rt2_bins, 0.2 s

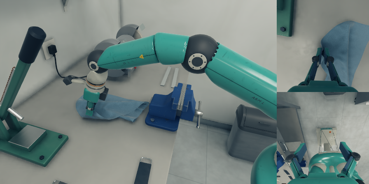R 500 76 1130, 0 0 -100, 0 -100 0, 96. L 73 850 948, 2 29 -96, 99 16 7, 7. Camera -375 518 1418, 78 24 -58, 31 -95 2

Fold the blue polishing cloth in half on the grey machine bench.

0 128 128 128 128 128 128 0 143 135 135 140 119 142 238
